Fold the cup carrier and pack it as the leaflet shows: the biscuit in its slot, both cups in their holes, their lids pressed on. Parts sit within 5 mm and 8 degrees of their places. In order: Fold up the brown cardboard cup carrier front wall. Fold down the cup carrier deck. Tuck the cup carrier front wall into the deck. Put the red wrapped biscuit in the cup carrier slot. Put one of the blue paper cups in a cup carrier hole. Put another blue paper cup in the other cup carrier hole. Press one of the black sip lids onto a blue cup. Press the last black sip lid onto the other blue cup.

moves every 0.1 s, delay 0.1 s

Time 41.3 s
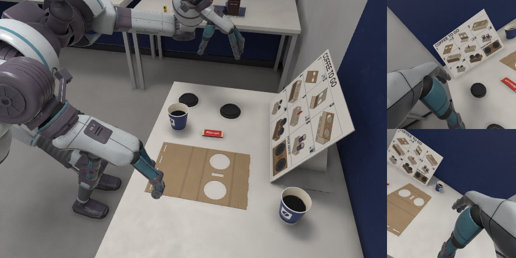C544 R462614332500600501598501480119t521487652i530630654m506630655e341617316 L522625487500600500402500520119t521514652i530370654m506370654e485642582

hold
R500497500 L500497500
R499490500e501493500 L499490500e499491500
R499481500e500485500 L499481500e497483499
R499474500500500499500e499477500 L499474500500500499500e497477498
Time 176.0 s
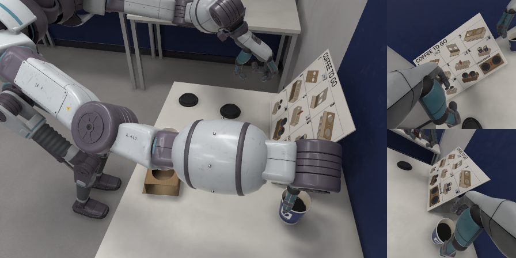C544 R565649348499600500566501575096t521499654i530615655m506616655e448607363 L550633453500600499402500520029t524476634i524408635m509446593e488617562

R500521500t500502500i500497500
R500517500t500500499i499500500
R501512499i500501500
R501507500
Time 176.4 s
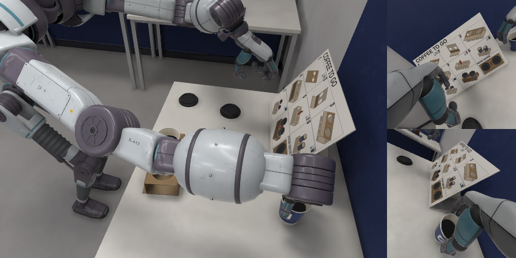C544 R566657348499600500566501575089t522503653i530612655m506614655e448611364 L550633453500600499402500520029t524476634i524408635m509446593e488617562

R500502500
Rt500500501
Rt500505501i500498500m500498500
Rt500507501i500495500m500495500
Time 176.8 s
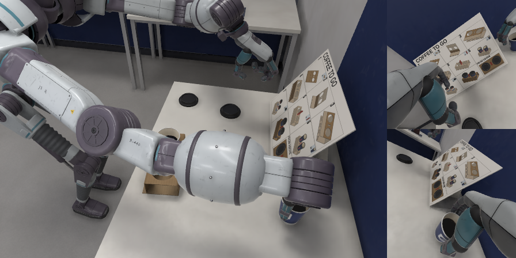C544 R566659348499600500566501575091t522502653i530613655m506614655e448611365 L550633453500600499402500520029t524476634i524408635m509446593e488617562

Rt500505500
Rt500503500i500495500m500495500
Rt500503500i500495500m500495500
Rt499503500i500495500m500495500
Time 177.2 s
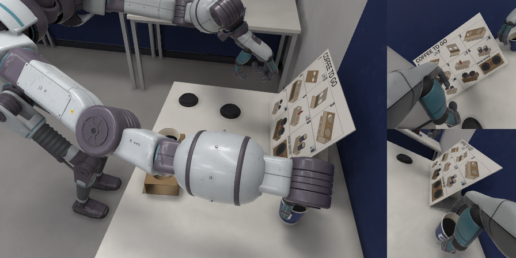C544 R566659348499600500566501575080t522508654i530608655m506609655e448611365 L550633453500600499402500520029t524476634i524408635m509446593e488617562

Rt499503500i500495500m500495500
Rt500503500i500495500m500495500
Rt500503500i500495500m500495500
Rt500499500i500495500m500495500
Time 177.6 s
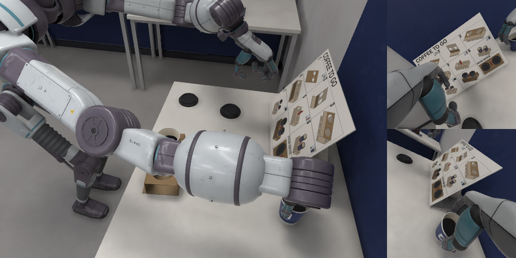C544 R566659348499600500566501575070t521511654i530602655m506602655e448611365 L550633453500600499402500520029t524476634i524408635m509446593e488617562

Ri500499500m500494500
Ri500501500m500494500
Rt500501500i500499500m500500499
Rt500509500i500495500m500499499
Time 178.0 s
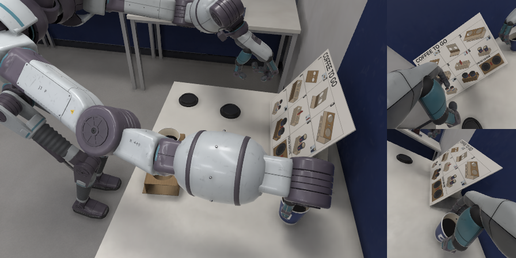C544 R566659348499600500566501575068t521510654i530599655m506597655e448611365 L550633453500600499402500520029t524476634i524408635m509446593e488617562

Rt501516499i500490499m500497499
R499497501t501519499i500489499m500494499
R498492501500501500500
R497483501500502500500t501518498i499487498m500491498e492498490
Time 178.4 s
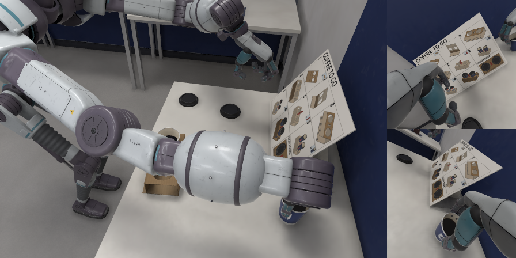C544 R566659348499600500566501575063t522514653i530597655m506597654e448612364 L550633453500600499402500520029t524476634i524408635m509446593e488617562

R495474501500503500500i499486498
R491464503500504500500t500517498m500492499
R486460505500505500500t500517498
R479458507501507500500
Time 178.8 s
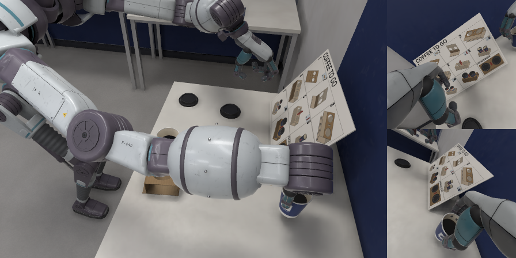C544 R564649349499600500569501572058t522516653i530594654m505594654e444611359 L550633453500600499402500521029t524476634i524408635m509446593e488617562

R471460509501510500500
R462470511501512500500
R456480514501513500500e453518466
R452491515501514500500e449518467
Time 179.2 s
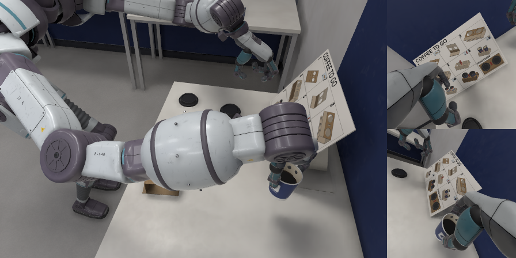C544 R552633353499600499578501562056t521517653i530593654m505593654e431617347 L550633453500600499402500521029t524476634i524408635m509446593e488617562

R450496514501514501500e448516470
R450500514502513501500e449513474
R451500515502513501500
R450500516502514501500
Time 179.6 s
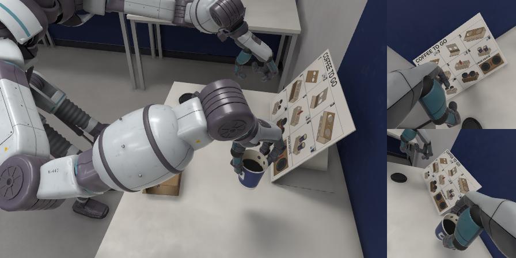C544 R532631359500600499589501545055t521517653i530593654m505593654e409623335 L550633453500600499402500521029t524476634i524408635m509446593e488617562

R449500516501514501500
R450499517501514500500
R451499517501514500500
R451499517501513501500
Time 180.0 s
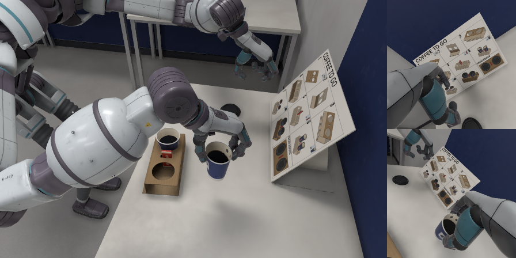C544 R511631366500600500597500526055t521517653i530592654m505593654e389624326 L550633453500600499402500521029t524476634i524408635m509446593e488617562

R451499516501513501500
R452499515501514501500e460480487
R453501515501513501500e461477488
R460505513500511501500e466479491
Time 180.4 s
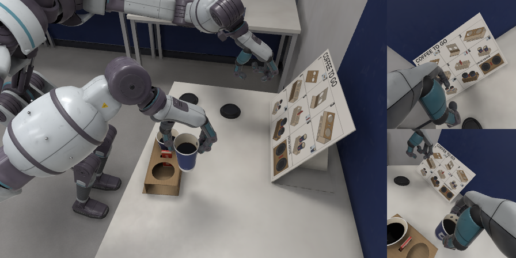C544 R491631373500600501600500506055t521517653i530592654m505593654e371618320 L550633453500600499402500521029t524476634i524408635m509446593e488617562

R468512511500509501500
R479519507500506501500
R488523503501503501500
R495519501
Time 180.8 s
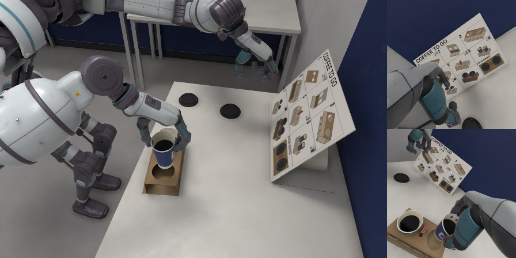C544 R477635378500600500600500493055t521517653i530592654m505593654e358611317 L550633453500600499402500521029t524476634i524408635m509446593e488617562

R498513500
R500506500t499515499i500491499
hold
R500500500
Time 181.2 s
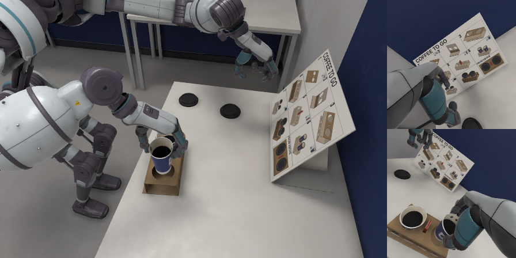C544 R475641378500600501600500492055t521518653i530592654m505593654e355610317 L550633453500600499402500520029t524476634i524408635m509446593e488617562

hold
hold
R499504501499500500500
R498510502498500499500
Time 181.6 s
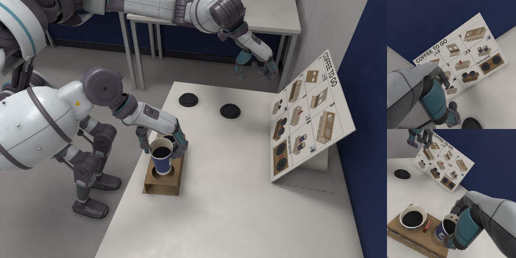C544 R475642378500600501600501492055t520518653i530592655m505593654e355610317 L550633453500600499402500520029t524476634i524408635m509446593e488617562

R497518502498500499500
R498523501
R499527500
R500526499
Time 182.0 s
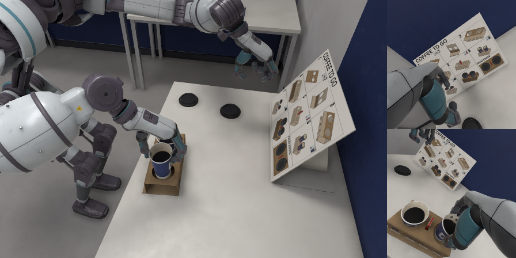C544 R475648379500600499600500492055t520518653i530592655m505593654e353611317 L550633453500600499402500520029t524476634i524408635m509446593e488617562

R499520499
R499515500
R500510500t501515498
R501507500
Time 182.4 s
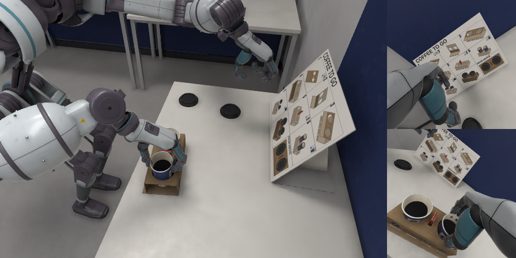C544 R474657378500600499600500492055t520518653i530592655m505593654e352612318 L550633453500600499402500520029t524476634i524408635m509446593e488617562

hold
R500501500
hold
hold
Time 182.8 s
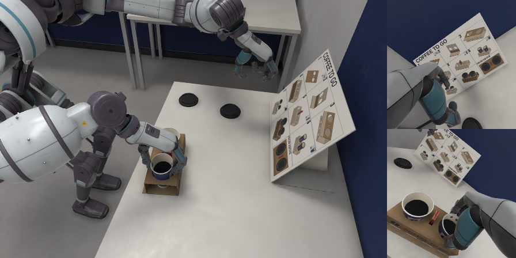C544 R475659378500600499600499492054t520518653i530592655m505593654e352613318 L550633453500600499402500520029t524476634i524408635m509446593e488617562

Lt500500501i500499502m500500501
Lt500506509i500491511m499499513
Lt499519518i502477519m498486539
Lt501529517i503470515m497451555
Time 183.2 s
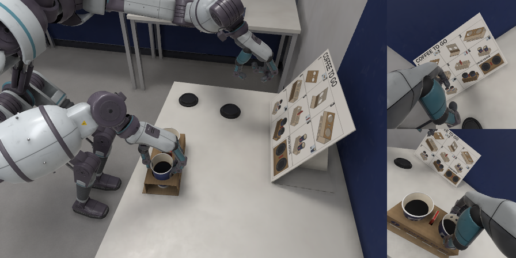C544 R475659378500600499600499492054t520518653i530592655m505593654e352613318 L550633453500600499402500520031t524477636i524405639m509446597e488617562

Lt499530509i505477507m498434546
Lt499518502m499447521
Lt497507499i503494499m500472503
Lt498503499i501497499m500485499
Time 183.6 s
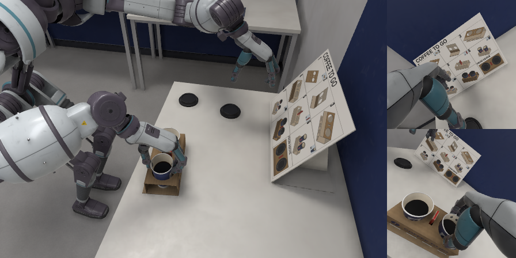C544 R475659378500600499600499492054t520518653i530592655m505593654e352613318 L550633453500600499402500521111t524510653i529373654m506385656e488617562

Rt502515498i500491498
hold
hold
hold
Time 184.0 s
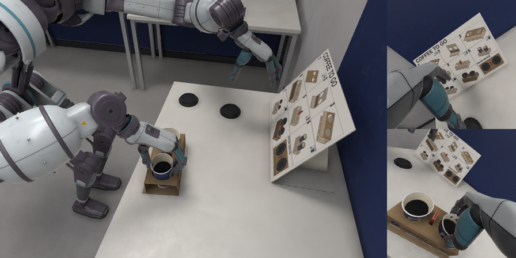C544 R475659378500600499600499492054t521518653i530592654m505593654e352613318 L550633453500600499402500521119t522513652i530371653m506370655e488617562

Rt501510499i500494499m500496499 L496502503500501500500t499493501i500506501m500502500
R500500500t500503500i500498500m500499500 L490506507500503500500t499490501i500510501m500505500
Rt500499500i500501500m500501500 L481512513500507500500t500488501i500512501m500509500
L475519517500510500500t500494500i500506500m500510500
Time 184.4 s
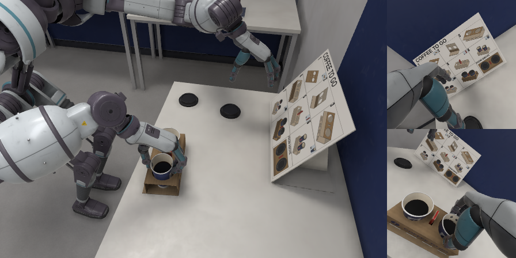C544 R475659378500600499600500492055t521517653i530592654m505593654e352613318 L548634455500600499403501522112t521507653i530377654m506372654e488618564

R500499501t500499500i500501500m500501500 L472530517500512500500t500495500i500505500m500511500
Ri500501500m500501500 L474540515500512501500t500497500i500502500m500501500e483520533
Rt500497500i500503500m500504500 L481543511500510501500t500492501i500505501m501500500
R500499500t500493500i500509500m500510500 L489539508500507501500t500498500i500502500m500502500
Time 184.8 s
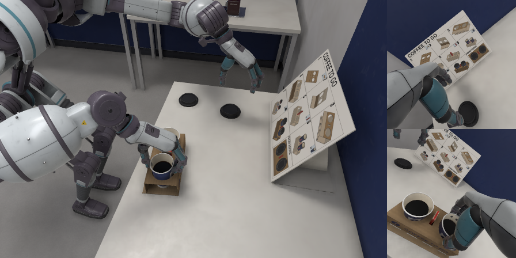C544 R475659379501600499600499492058t521516653i530594654m505595654e352613318 L537646461501600500407501537094t521499653i530385655m506383655e481625577

R500494499t501492500i500512500m500511500 L496529504500505501500t500498500m500502500
R500489499t501491500i500512500m500511500 L499519501t500497500i500502500m500502500
R500482499t501491500i500511500m500510500 L501508500t500502500i500499500m500502500
R499477500t500490500i500511500m500511500 L500503500m500503500
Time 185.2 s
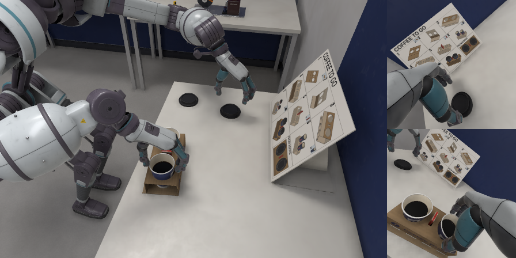C544 R475657378501600499600499492075t521509653i530604654m505605655e352612318 L535658463500600500410500544089t522496653i530387655m506384655e477631582

R500471499t500493500e504491498 Li500499500
R501470497t500497500 L500500500
R502476491500501500500
R502486485
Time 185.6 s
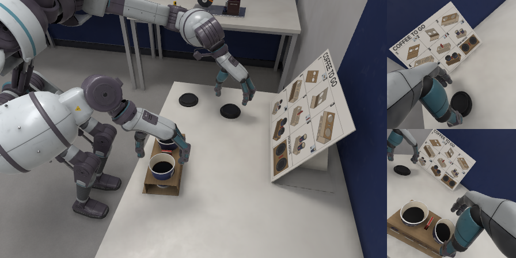C544 R475645378501600499600499492098t521498653i530617654m505617655e353609317 L535659463500600500410500544090t521497653i530387655m506387655e477631582

R503492476500501500500
R505493469500502500500
R506493461
R506494455501503500500
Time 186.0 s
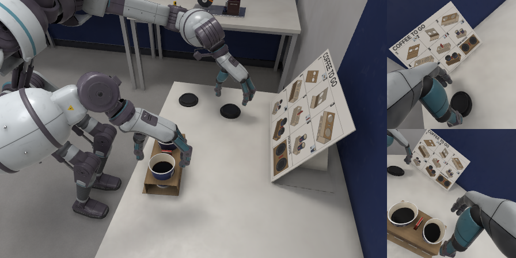C544 R476640369501600499600499490098t521498653i530617654m505617655e350604316 L535659463500600500410500544090t521497653i530387655m506387655e477631582

R507495449501503500500
R508495447500503500500
R508494447500503500500
R507493449500503500500
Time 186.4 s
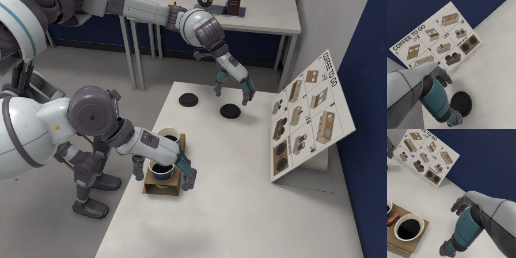C544 R479638349500600500599500487098t521499653i530617654m505617655e344595315 L535659463500600500410500544090t521497653i530387655m506387655e477631582

R507493450500503500500
R508494450500503500500
R508495454500503500500
R506496460
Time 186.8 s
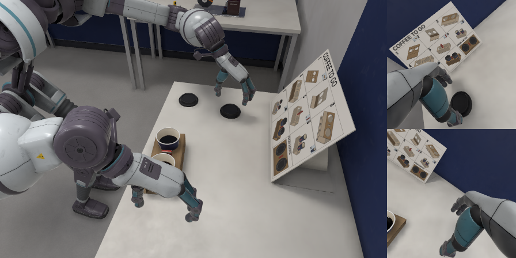C544 R482635328500600501598501483098t521499653i530617654m505617655e344593315 L535659463500600500410500544090t521497653i530387655m506387655e477631582

R503497471500502500500
R502497482
R501498493
hold
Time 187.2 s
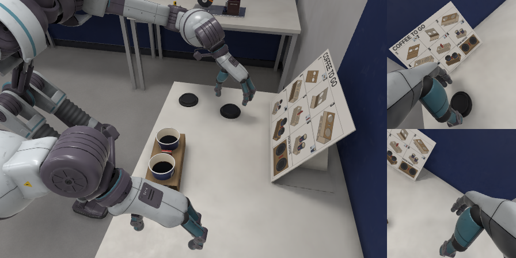C544 R484634315500600502598501480098t521499653i530617654m505617655e345596315 L535659463500600500410500544090t521497653i530387655m506387655e477631582

hold
L500505500
L500510500t500499500i500501500m500502500
L499518500t500496500i500504500m500504500
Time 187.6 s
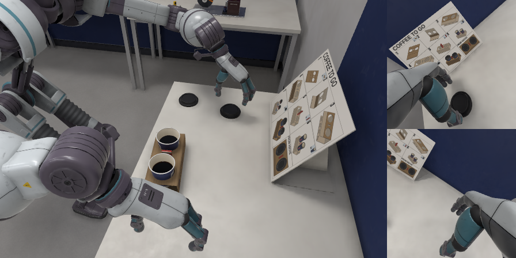C544 R484634314500600501598501480098t521499653i530617654m505617655e345596315 L535659463500600500410500544090t521497653i530387655m506387655e477632582

L500522500t500497500i500501500m500501500
L500523500t500500499m500501500e495508503
L500520500t500501500i500499500e496506503
L500516500t500496500i500503500m500502500e496505503
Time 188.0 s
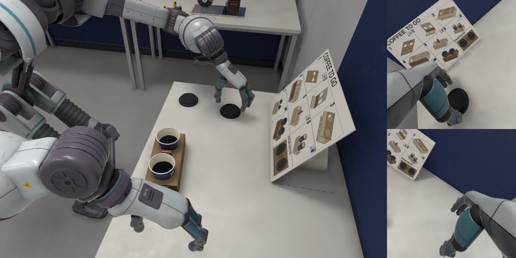C544 R484634314500600501598501480098t521499653i530617654m505617655e345596315 L535668463500600500410500544085t521495653i530389655m506389655e475635582

L500513501t500498500i501500500m500501500
L500507500i500499500
L499503500i500501500
hold
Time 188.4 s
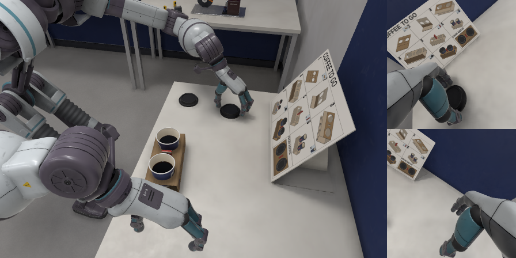C544 R484634314500600501598501480098t521499653i530617654m505617655e345596315 L535673463500600500410500544083t522493653i530389655m506390655e474637583

Lt500498500i500501500m500502500
Lt500494500i500503500m500505500
Li500504500
Lt500495500m500505500
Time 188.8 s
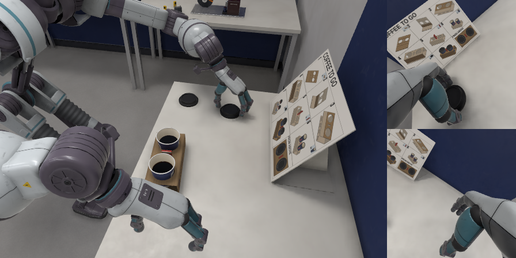C544 R484634314500600501598501480098t521499653i530617654m505617655e345596315 L534673463500600500410500544079t522491653i530391655m506392655e474637583

Lt500495500i500504500m500505500
Li500504500m500505500
Lt500496500i500504500m500505500
Lt500501500i500504500m500505500
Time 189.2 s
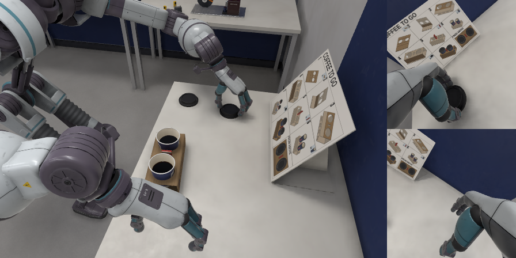C544 R484634314500600501598501480098t521499653i530617654m505617655e345596315 L534673463500600500410500544068t522486653i530396655m506398655e474637583

Li500505500m500501500
Li500505500
L500500500i500505500m500499500
L499495499t500498500i500501500m500501500
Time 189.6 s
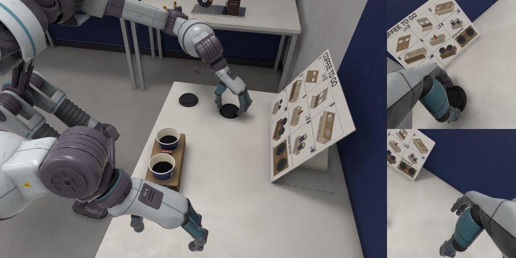C544 R484634314500600501598501480098t521499653i530617654m505617655e345596315 L535673463500600500410500544066t522487653i530401655m506400655e474637583

L498488498t500493500i500502500m500502500
L497475496500501500500t500488499i500505499m500504499
L496464494t500487499i500507499m500504499
L496454492i500507499m500505499e513480492
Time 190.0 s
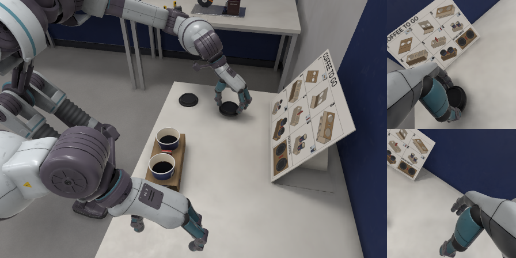C544 R484634314500600501598501480098t521499653i530617654m505617655e345596315 L534668463500600500411500545064t521486653i530402655m506400655e475635582

L493449490500501500500t501488499i500508499m500507499e515476490
L489450485e515477485
L483455478500502500500
L477467468
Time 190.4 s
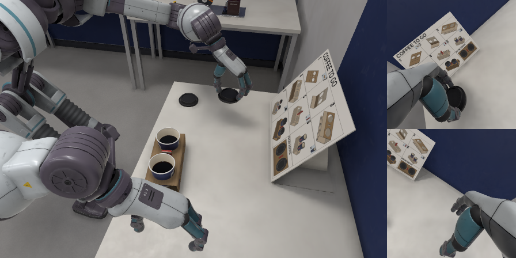C544 R484634314500600501598501480098t521499653i530617654m505617655e345596315 L531648458501600499411501546063t521485653i530403654m506400655e481627578

L473479460500502500500
L471490456501502500500e512496460
L469496455501502500500e510497460
L468499455500502501500e508499459
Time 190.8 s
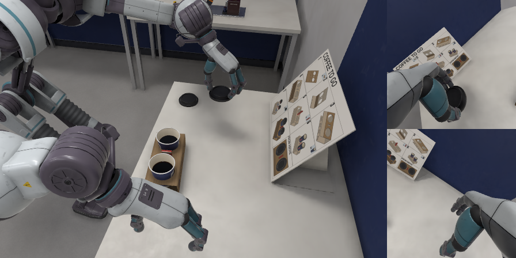C544 R484634314499600501598501480098t521499653i530617654m505617655e345596315 L520638443501600499412501548063t521485653i530403654m506400655e486623564

L468499455500502501500
L469500455500502500500
L469500454500502500500
L469501454500503500500e501499455
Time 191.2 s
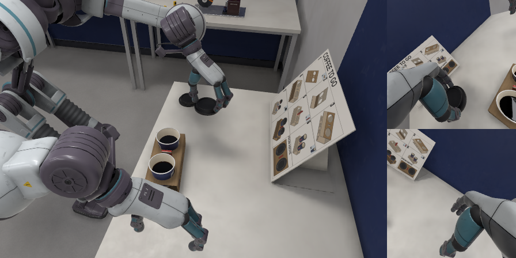C544 R484634314499600501598501480098t521499653i530617654m505617655e346596315 L507638425500600500414500551063t521485653i530403654m506400655e489623546

L469501454e500497455
L469501454499502499500e498498454
Re499497500 L469500454499502500500e495498454
L469500456500502500500
